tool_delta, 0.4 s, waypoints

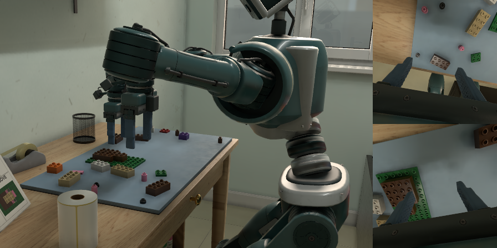R -211 381 1371, 0 100 0, 30 0 95, 82. L -108 293 1045, 0 100 0, 33 0 94, 84. Base. Camera 449, 1 23 97, 100 -4 0

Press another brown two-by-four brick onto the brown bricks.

R562611511500499493500 L500500500 B500500500
